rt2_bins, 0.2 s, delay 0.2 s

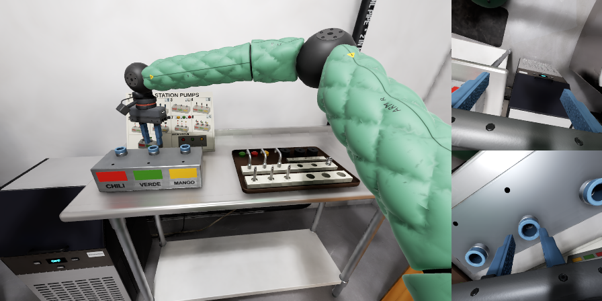R 755 194 1081, 0 0 -100, 31 95 0, 38. L 485 515 1200, 0 0 -100, 0 100 0, 110. Base. Head -6 27. Camera 151 -3 1343, 88 -10 -46, -10 -99 1

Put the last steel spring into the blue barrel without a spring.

0 127 104 130 128 128 128 168 128 128 128 128 128 128 0 128 128 128 128 128
